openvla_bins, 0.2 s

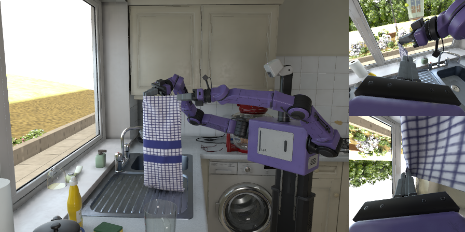R -138 -106 1426, -71 36 -60, 70 31 -64, 2. L 25 -89 1405, -97 5 25, 25 19 95, 3. Camera 634, 0 -99 -15

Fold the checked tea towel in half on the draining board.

125 151 108 150 122 129 6 125 151 109 131 122 119 3
